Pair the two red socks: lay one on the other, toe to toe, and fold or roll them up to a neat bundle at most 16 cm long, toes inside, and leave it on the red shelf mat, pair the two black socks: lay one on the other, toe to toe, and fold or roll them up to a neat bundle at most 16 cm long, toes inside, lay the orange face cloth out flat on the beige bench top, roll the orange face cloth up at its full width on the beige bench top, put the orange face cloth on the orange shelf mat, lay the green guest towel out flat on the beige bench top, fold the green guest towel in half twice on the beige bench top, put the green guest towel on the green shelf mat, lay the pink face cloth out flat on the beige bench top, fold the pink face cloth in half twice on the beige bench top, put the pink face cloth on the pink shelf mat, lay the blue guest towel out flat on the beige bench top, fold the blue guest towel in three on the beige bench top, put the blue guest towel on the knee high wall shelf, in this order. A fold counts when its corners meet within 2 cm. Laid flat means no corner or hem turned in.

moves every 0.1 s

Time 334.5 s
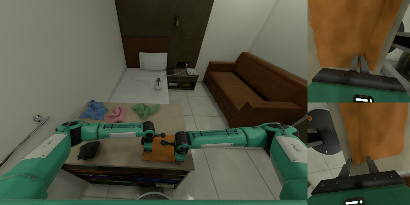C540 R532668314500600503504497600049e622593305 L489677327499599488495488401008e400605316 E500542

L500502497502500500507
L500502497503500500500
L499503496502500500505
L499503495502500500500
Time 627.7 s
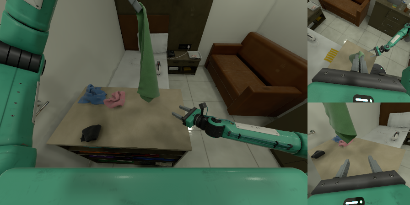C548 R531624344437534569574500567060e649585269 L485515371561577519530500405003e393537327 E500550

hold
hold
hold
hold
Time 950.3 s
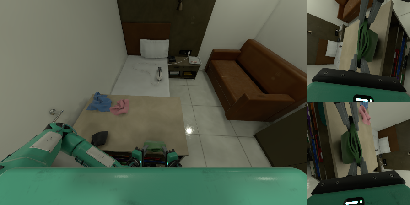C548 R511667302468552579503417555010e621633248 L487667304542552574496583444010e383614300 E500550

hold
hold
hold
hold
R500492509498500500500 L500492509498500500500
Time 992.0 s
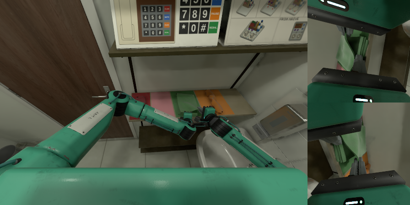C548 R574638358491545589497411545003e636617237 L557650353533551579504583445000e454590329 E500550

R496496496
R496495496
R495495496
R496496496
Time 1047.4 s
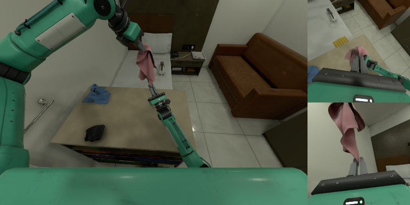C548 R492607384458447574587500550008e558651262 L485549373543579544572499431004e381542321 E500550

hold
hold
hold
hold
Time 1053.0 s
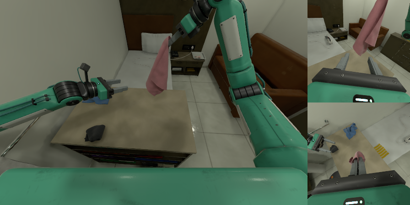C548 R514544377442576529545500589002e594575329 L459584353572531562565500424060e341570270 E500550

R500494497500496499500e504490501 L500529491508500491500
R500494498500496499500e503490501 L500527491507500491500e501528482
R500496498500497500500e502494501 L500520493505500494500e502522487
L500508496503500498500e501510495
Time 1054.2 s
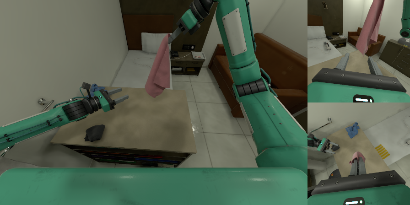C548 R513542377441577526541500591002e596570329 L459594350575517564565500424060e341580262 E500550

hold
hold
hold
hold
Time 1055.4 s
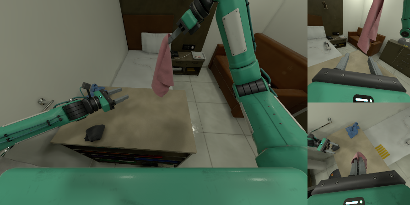C548 R513542377441577526541500591002e596570329 L459594350575517564565500424060e341580262 E500550

hold
hold
hold
hold
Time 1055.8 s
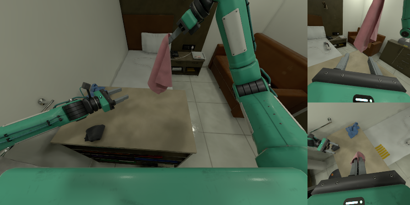C548 R513542377441577526541500591002e596570329 L459594350575517564565500424060e341580262 E500550

hold
hold
hold
hold
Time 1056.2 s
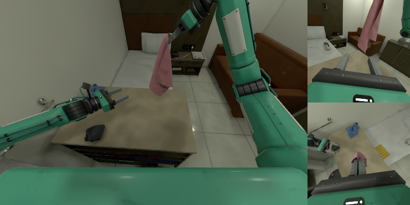C548 R513542377441577526541500591002e596570329 L459594350575517564565500424060e341580262 E500550

hold
hold
hold
hold
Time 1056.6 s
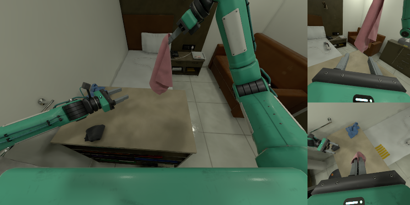C548 R513542377441577526541500591002e596570329 L459594350575517564565500424060e341580262 E500550

hold
hold
hold
hold
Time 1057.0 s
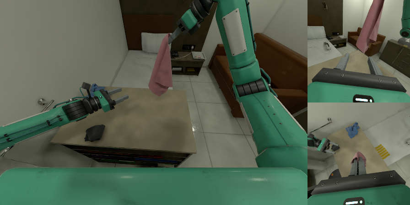C548 R513542377441577526541500591002e596570329 L459594350575517564565500424060e341580262 E500550

hold
hold
hold
hold
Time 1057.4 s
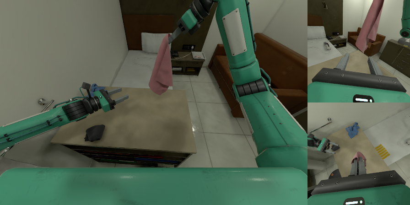C548 R513542377441577526541500591002e596570329 L459594350575517564565500424060e341580262 E500550

hold
hold
hold
hold
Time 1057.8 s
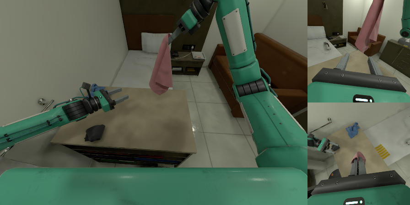C548 R513542377441577526541500591002e596570329 L459594350575517564565500424060e341580262 E500550

hold
hold
hold
hold
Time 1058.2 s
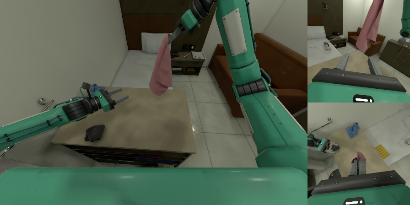C548 R513542377441577526541500591002e596570329 L459594350575517564565500424060e341580262 E500550

hold
hold
hold
hold
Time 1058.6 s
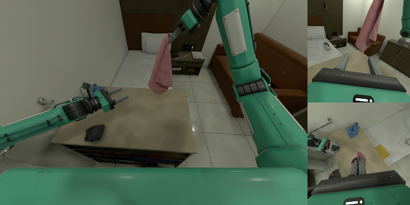C548 R513542377441577526541500591002e596570329 L459594350575517564565500424060e341580262 E500550

hold
hold
hold
hold
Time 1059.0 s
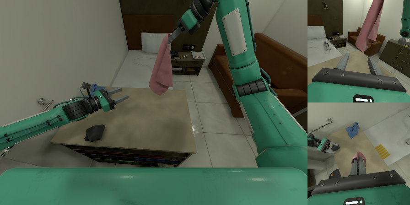C548 R513542377441577526541500591002e596570329 L459594350575517564565500424060e341580262 E500550

hold
hold
hold
hold
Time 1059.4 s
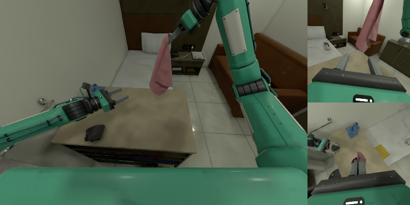C548 R513542377441577526541500591002e596570329 L459594350575517564565500424060e341580262 E500550

hold
L510498505502505497492
L518497512503511494484
L521496516504513493500
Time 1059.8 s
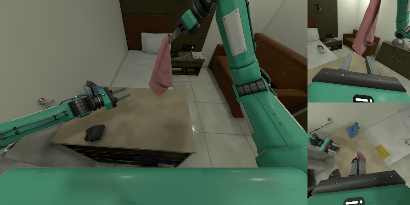C548 R513541377441577526541500591002e596570329 L462593353580512559559499419044e343580267 E500550

L521495515505513494492
L522495513505513494500
L523494512504513494497
L526495511503513495500
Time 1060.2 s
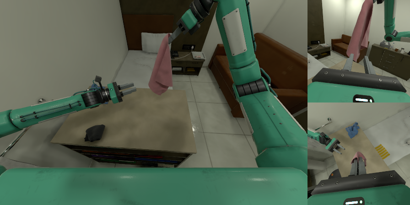C548 R513542376441577526541500591002e596570329 L473591360592500540540500408033e348576282 E500550

L528495511502513495497
R501499499 L529496510501512496500
L530495509501512496496
L530495508501512496500
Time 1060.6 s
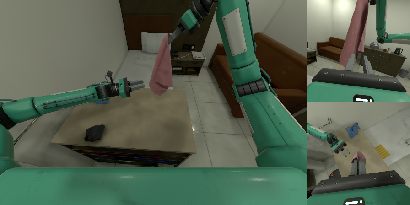C548 R513542376441577526541500591002e596570329 L485589365597492522522499402026e357574297 E500550

L528495507501511496500
L518497504501507497500
hold
L500499498500500500500
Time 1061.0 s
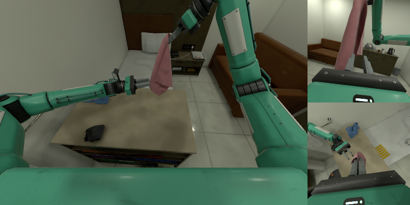C548 R513542376441577526541500591002e596570329 L491589366598489513513500401026e364574305 E500550

hold
hold
hold
hold
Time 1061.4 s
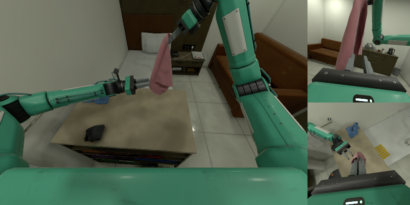C548 R513542376441577526541500591002e596570329 L491589366598489514514500401026e364574305 E500550

hold
hold
hold
hold
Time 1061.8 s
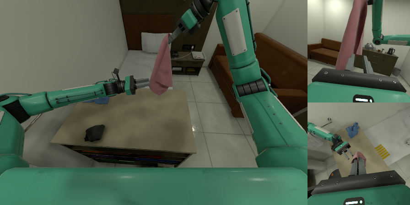C548 R513542376441577526541500591002e596570329 L491589366598489514514500401026e364574305 E500550

hold
hold
hold
hold
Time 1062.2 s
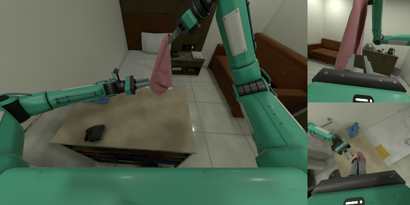C548 R513542376441577526541500591002e596570329 L491589366598489514514500401026e364574305 E500550

hold
hold
hold
L506498501500502500500
L512497503500504500500
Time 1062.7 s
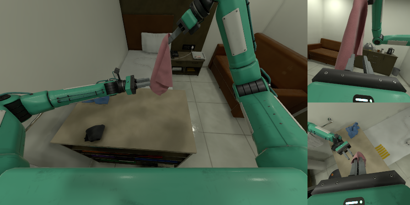C548 R513541376441577526541500591002e596570329 L493588367599489512512500401026e365574306 E500550

L514497504500505500500
L514497503500504500503
L514497501
L515497500500501500493
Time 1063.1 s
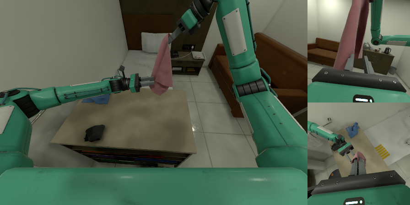C548 R513542376441577526541500591002e596570329 L498588368599489507507499400029e369572311 E500550

L516497499
L515497499
L509498499
L503499499
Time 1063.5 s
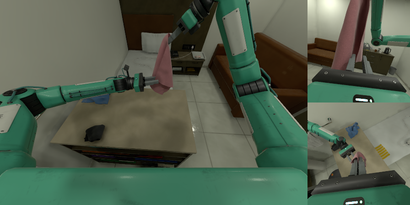C548 R513542376441577526541500591002e595570329 L504587369599489506506499400022e373573314 E500550

hold
L499499499501500500495
L500499499
hold
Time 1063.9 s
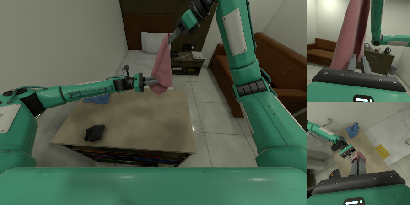C548 R513542376441577526541500591002e596570329 L504587369599489506506500400017e373573314 E500550

hold
L500499499500500500493
L500499498500500500494
hold
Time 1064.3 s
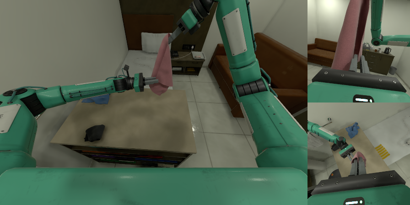C548 R513542376441577526541500591002e596570329 L503587369599489506506500400011e373573314 E500550

hold
L500499499500500500497
hold
L500499499500500500495
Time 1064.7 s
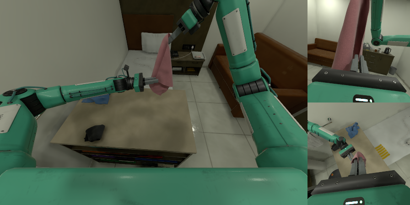C548 R513542376441577526541500591002e596570329 L503587369599489506506500400006e373573314 E500550

hold
hold
hold
hold
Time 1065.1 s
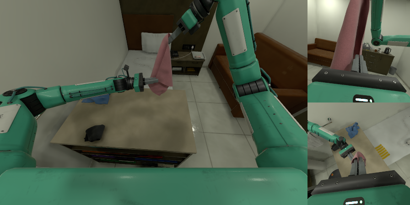C548 R513542376441577526541500591002e596570329 L503587369599489506506500400002e373573314 E500550

hold
hold
hold
hold
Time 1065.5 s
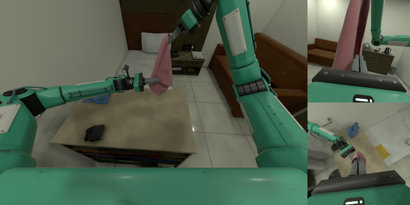C548 R513542376441577526541500591002e596570329 L503587369599489506506500400002e373573314 E500550

hold
hold
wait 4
R506505500500498500500 L496501502499499506500
R512512501500497500500 L490502505499498512500
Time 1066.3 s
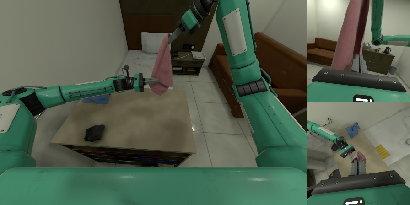C548 R514542376441577526540500592002e596571328 L503587369599492507507499400002e373571314 E500550

R515515501500496500500 L488501506499499515500
R515515501500496500500 L489501506499499515500
R514516502500496500500 L488501507499498514500
R513517502500496500500 L487502507499498514500
